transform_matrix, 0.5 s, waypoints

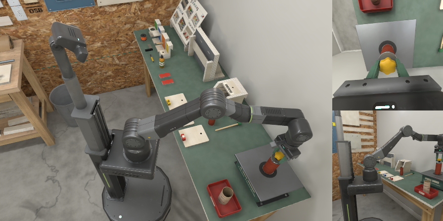R 767 -24 269, 0 0 -100, -43 90 0, 43. Base. Camera 288 -621 1288, -7 61 -79, 99 13 2
matrix: -0.903 -0.430 0.001 0.767 -0.430 0.903 0.000 -0.024 -0.001 -0.001 -1.000 0.269; gripper: 0.043
base: 0.000 0.000 0.000

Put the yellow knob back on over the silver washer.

matrix: -0.796 0.605 0.000 0.766 0.605 0.796 -0.001 -0.023 0.000 -0.001 -1.000 0.266; gripper: 0.037
